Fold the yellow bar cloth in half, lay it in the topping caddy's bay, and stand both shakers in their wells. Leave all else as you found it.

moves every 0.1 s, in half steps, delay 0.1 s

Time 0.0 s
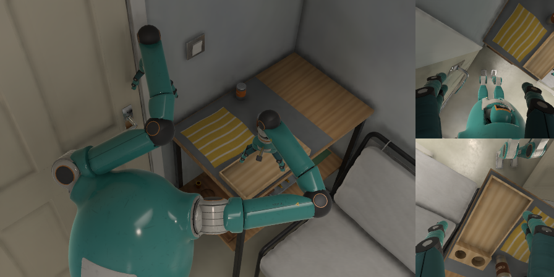C552 R547867509500600500405500532126t500425646i512574647m488574647e582835448 L451814549500600500595500468126t500575645i512426647m488426647e461790484

hold
B499498502
B498494506
B495487512
B493481518
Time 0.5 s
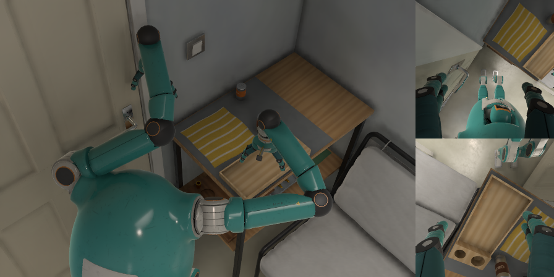C552 R547867509500600500405500531126t500425646i512574647m488574647e582835449 L451815549500600500595500469126t500575645i512426647m488426647e461790483

B491475523
B489471528
B488468531
B488466532
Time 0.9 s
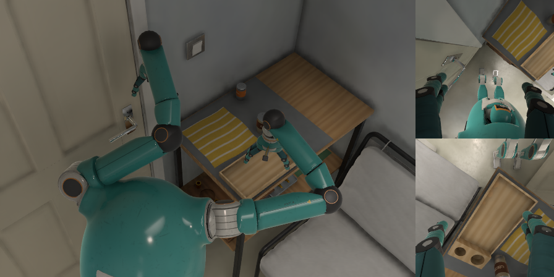C552 R552867510500600500403500523126t500425646i512574647m488574647e593835453 L453815540500600500597500477126t500575645i512426647m488426647e469790476

B488465533
B488466533
B488468531
B489472527
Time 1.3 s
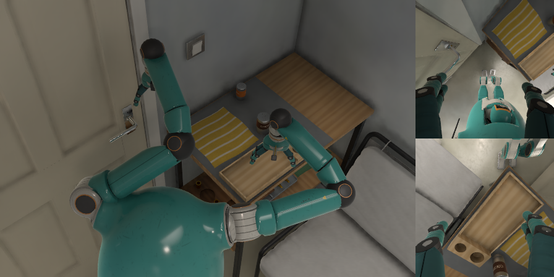C552 R557867511500600500401500514126t500425646i512574647m488574647e601835457 L455814532500600500599500486126t500575645i512426647m488426647e476790471

B491476523
B493480519
B495486514
B497492508
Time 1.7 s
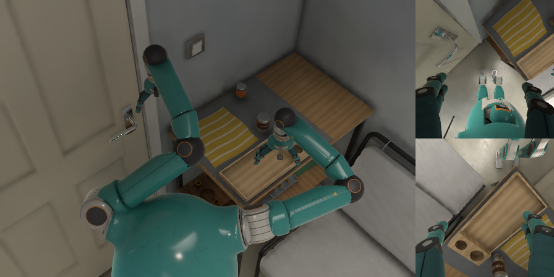C552 R561867512500600500400500507126t500425646i512574647m488574647e610835462 L458814526500600500600500493126t500575645i512426647m488426647e484790465

hold
hold
hold
hold
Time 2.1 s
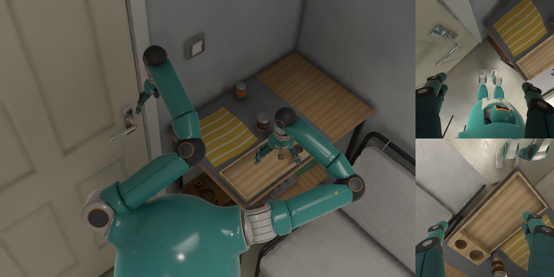C552 R560867512500600500400500506126t500425646i512574647m488574647e610835462 L457815526500600500600500494126t500575645i512426647m488426647e484790465

hold
hold
L498496500
L497492503502500502500
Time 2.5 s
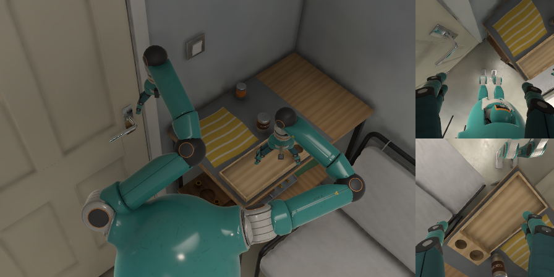C552 R560867512500600500400500506126t500425646i512574647m488574647e610835462 L458814526500600500600500494126t500575645i512426647m488426647e484790465

L493484506507498503500
L492478508509498504500e499500504
L488472509512496506500e498502509
L486466511512496508500e497500505
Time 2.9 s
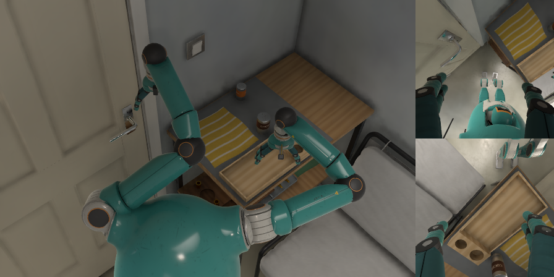C552 R560867512500600500400500506126t500425646i512574647m488574647e610834462 L456809528497600506600503496126t500575645i512426647m488426647e484790466

L484458512514496509500e495496505
L482450510516494509500e494496508
L479446509519494510500e494496508
L479440507520494514500e494496508
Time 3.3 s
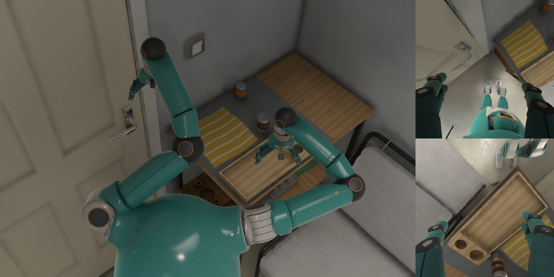C552 R560867512500600500400500506126t500425646i512574647m488574647e610835463 L451799530490598518599510500126t500575645i512426647m488426647e482789467

L479432505522492515500e494496510
L478428503524492517500e494496510
L477424499525490519500e492496512
L478424495523488521500e492496512
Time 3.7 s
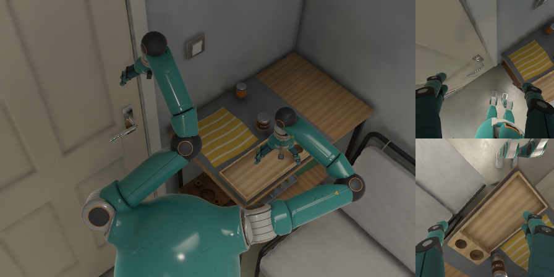C552 R560867512500600500400500506126t500425646i512574647m488574647e610834462 L447785531478592532598521508126t500575645i512426647m488426647e481788469

L479420490526488523500e492496512
L482416486526488525500e492498512
L487416480525486527500e492498510
L492416475525484529500e492498510
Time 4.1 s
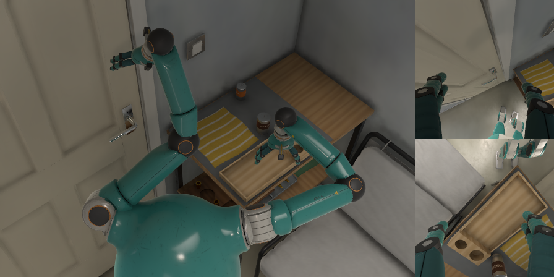C552 R560867512500600500400500506126t500425646i512574647m488574647e610835462 L442767529459579546591535523126t500575645i512426647m488426647e480788472

L498420472525484529500e493502514
L503422469524482532500e493500514
L508424465522480534500e492502512
L516430463523480536500e495504513
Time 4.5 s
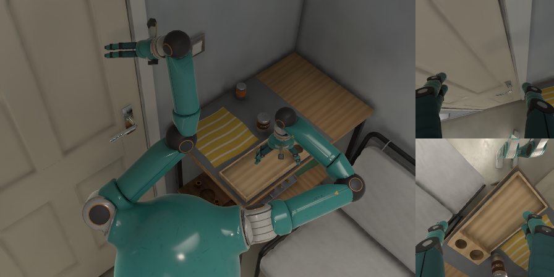C552 R560867512500600500400500506126t500425646i512574647m488574647e610834462 L442748523436557551577548542126t500575645i512426647m488426647e478787474

L522434462523478536500e493504516
L528440463521478536500e493504516
L533448464517476537500e495506513
L539454464517474537500e495506513
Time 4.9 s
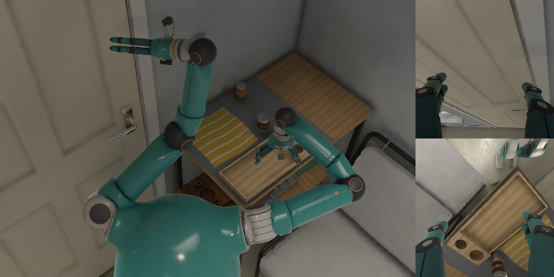C552 R560867512500600500400500506126t500425646i512574647m488574647e610835463 L447732513414525544550559564126t500575645i512426647m488426647e476788478

L544462467516474535500e495508513
L547470471514474536500e494510518
L550476474512472536500e495512515
L553484482512472536500e496512517
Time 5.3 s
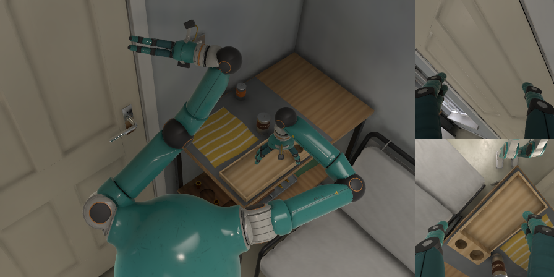C552 R560867512500600500400500506126t500425646i512574647m488574647e610834462 L456725506404499529523561576126t500575645i512426647m488426647e475789480

L554490486512472534500e495512515
L551494490510470533500e493512516
L550500493510472533500e496514519
L549504497509472531500e495514515
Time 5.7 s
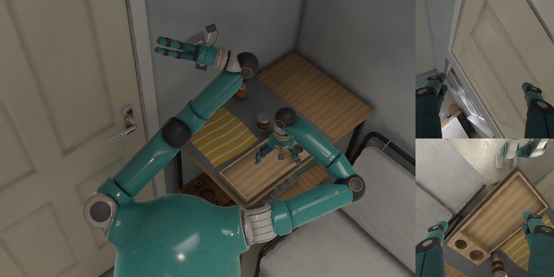C552 R560867512500600500400500506126t500425646i512574647m488574647e610834462 L469722502405469504486554583126t500575645i512426647m488426647e474793485

L548510503509472529500e495514513
L544508502508474527500e495510513
L541514507506476525500e493514516
L537516508507476523500e493514514
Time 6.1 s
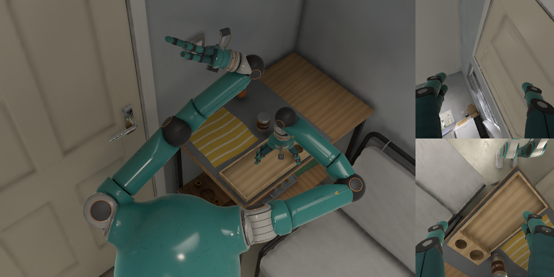C552 R560867512500600500400500506126t500425646i512574647m488574647e610834462 L478723502413453486462545581126t500575645i512426647m488426647e473795487

L531516511507476521500e494512512
L529514510506478519500e494510510
L525518513504480518500e495512513
L523512509504484516500
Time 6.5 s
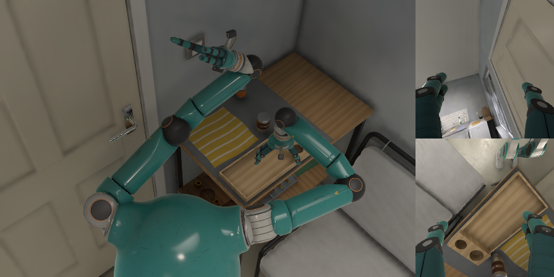C552 R560867512500600500400500506126t500425646i512574647m488574647e610835462 L486727504426441469442533575126t500575645i512426647m488426647e472797490

L519514512503486514500
L516510509505486511500
L512510508504488509500
L509508504502492508500
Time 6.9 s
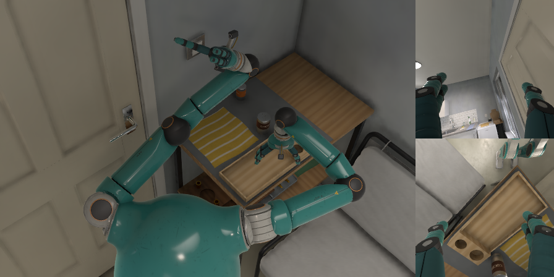C552 R560867512500600500400500506126t500425646i512574647m488574647e610835462 L490729506436435459431525568126t500575645i512426647m488426647e472799491

L505506505501494506500
L503504505
hold
hold
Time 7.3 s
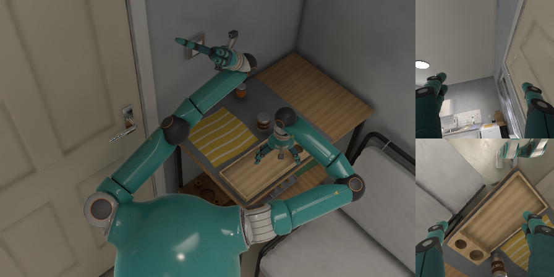C552 R560867512500600500400500506126t500425646i512574647m488574647e610835462 L491731507440433456428522566126t500575645i512426647m488426647e472800491

hold
hold
hold
L502500498500500502500
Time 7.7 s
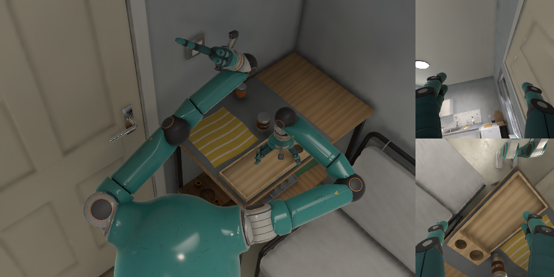C552 R560867512500600500400500506126t500425646i512574647m488574647e610835462 L491731507439433456428522566126t500575645i512426647m488426647e472800491

L503500495503498503500
L505502493507498505500
L509502484512498508500
L513504476517498512500
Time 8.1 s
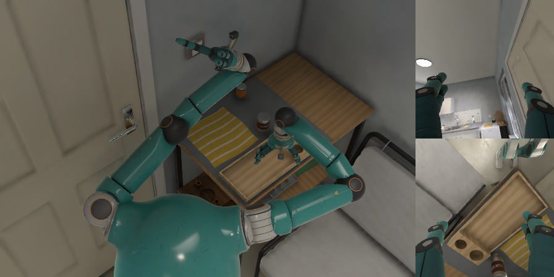C552 R560867512500600500400500506126t500425646i512574647m488574647e610835462 L492731506442433453427517566126t500575645i512426647m488426647e471800493

L517508474522498515500
L521512468527496518500
L524516462532494521500
L527524459534494525500
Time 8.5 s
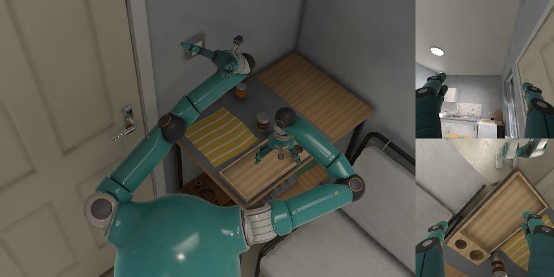C552 R560867512500600500400500506126t500425646i512574647m488574647e610835462 L496733499451436440425496566126t500575645i512426647m488426647e469801495

L531534458539492528500
L535544457542490531500e484508518
L539552456545490535500e484514518
L540564458546488539500e479512523
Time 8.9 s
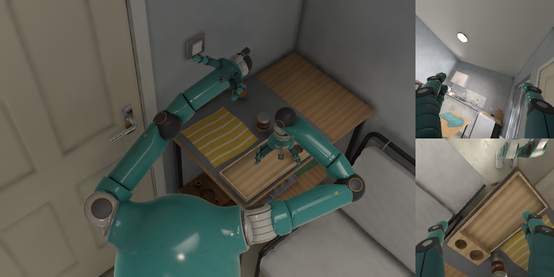C552 R560867512500600500400500506126t500425646i512574647m488574647e610834462 L505743487471451418427456552126t500575645i512426647m488426647e465803500

L541576462548486540500e477508524
L539592473551484542500e475512524
Re500492498 L537594473553482543500e473502518
L537618492552480546500e472516521
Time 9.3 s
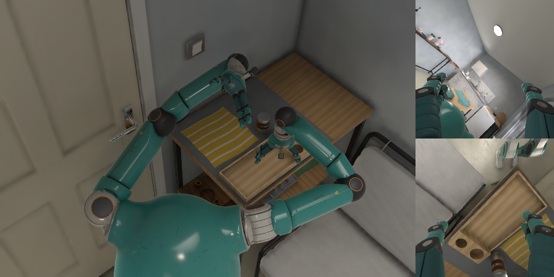C552 R560867512500600500400500506126t500425646i512574647m488574647e610834462 L513760480489476404440424526126t500575645i512426647m488426647e460804503

Re500498500 L533622499553478545500e472510521
L525628511555476545500e472512521
L518632523555476545500e469510517
L512634532553474543500e470510519
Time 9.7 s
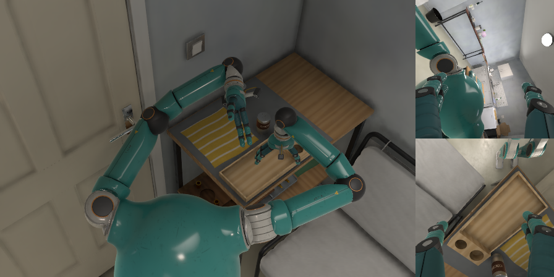C552 R560867512500600500400500506126t500425646i512574647m488574647e610834462 L521792482509520402473406478126t500575645i512426647m488426647e453808509

L504634544553472541500e466516520
L496630554552472539500e467516518
L490622562554472537500e471510515
L483614568551474533500e470510513
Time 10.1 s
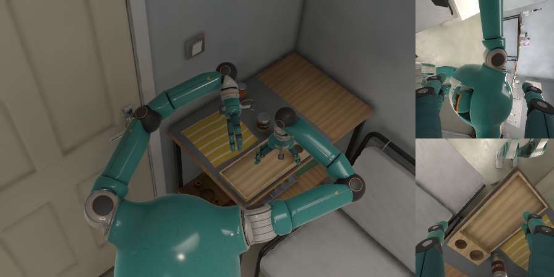C552 R560867512500600500400500506126t500425646i512574647m488574647e610834462 L520821493516559421509420441126t500575645i512426647m488426647e446812513

L476610575550474532500e470514513
L472596576547474528500e472512513
L470588577547474526500e470514511
L468574573544476523500e478512511
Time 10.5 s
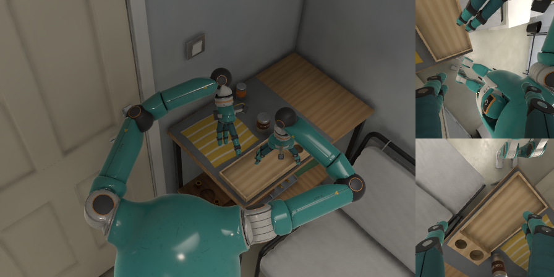C552 R560867512500600500400500506126t500425646i512574647m488574647e610834462 L515844511513586450537450422126t500575645i512426647m488426647e440815516

L468562573541478519500e478512509
L468552567537482516500e479508507
L469544562534484515500e483506506
L471536554529486512500e481504504
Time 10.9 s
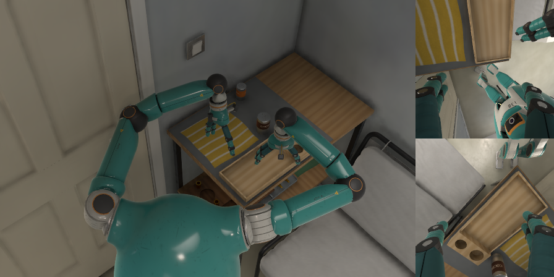C552 R560867512500600500400500506126t500425646i512574647m488574647e610834462 L508856526506597478554479419126t500575645i512426647m488426647e435817518

L474530547527488510500e485510506
L479520542524490507500e489508505
L485516532518492506500e490506502
L487512524513494505500e492502502
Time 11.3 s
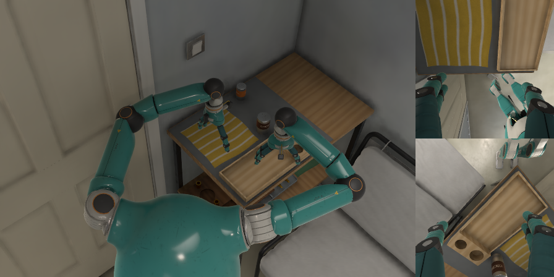C552 R560867512500600500400500506126t500425646i512574647m488574647e610834462 L503861536501600496561496421126t500575645i512426647m488426647e432819519

L491508516509496502500
L496502509504498501500
hold
hold
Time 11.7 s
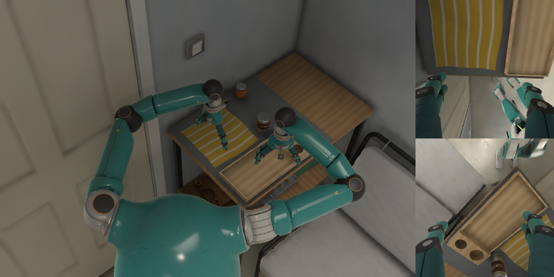C552 R560867512500600500400500506126t500425646i512574647m488574647e610834462 L501863539500600500563500422126t500575645i512426647m488426647e431819519

R497500505500494500500 L502502498
R494502512500488500500t500503500i500497500m500497500e496496509 L500504500t500497500i500503500m500503500
R492502518500484500500t500509503i500494502m500494502e493488514 L498504502t500491503i500507502m500507502
R489502523500478500500t500503500i500497500m500497500e493488516 L499504504t500497500i500503500m500503500
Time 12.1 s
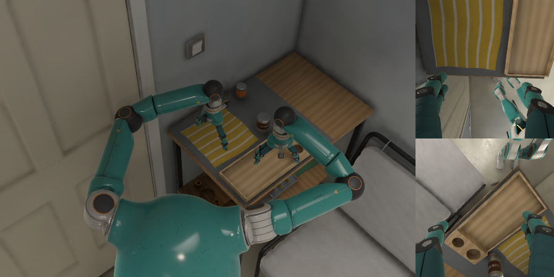C552 R559867514500600500400500499126t500428646i512571647m488571647e609833464 L501863539500600500563500422126t500572646i512429647m488429647e431819519

R486504528500472500500t500502500e487492525 L497506505t500497500
R485504532500468500500t500507502i500494502m500494502e486492528 L497508505t500493502i500506502m500506502
R485502532500468500500t500500499i500499499m500499499e484492528 L497508507t500500499i500502499m500502499
R483504533500466500500t500502499i500493499m500493499e485492526 L498508509t500498499i500505499m500505499
